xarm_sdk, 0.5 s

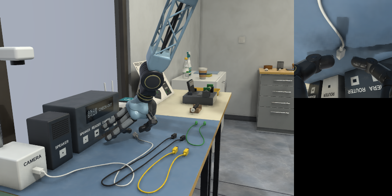R 762 -306 29, 29 -38 -88, 85 52 6, 31, tips 0 -28 158, 30 123 159, 0 26 161, -30 123 158. Camera 603 678 382, 11 -97 -21, -99 -11 -1
arm.set_servo_cartesian([762.4, -305.6, 28.7, 176.2, 28.1, 119.6])
arm.set_gripper_position(171)
arm.move_thumb(0.0, -28.0, 158.3)
arm.move_index(30.3, 122.8, 158.7)
arm.move_middle(0.0, 25.8, 160.5)
arm.move_ring(-30.3, 123.3, 158.3)

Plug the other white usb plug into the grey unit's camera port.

arm.set_servo_cartesian([761.6, -307.8, 13.9, 176.7, 27.9, 119.3])
arm.move_thumb(0.0, -28.1, 158.2)
arm.move_index(30.3, 125.0, 156.6)
arm.move_middle(0.0, 25.9, 160.4)
arm.move_ring(-30.3, 124.9, 157.2)
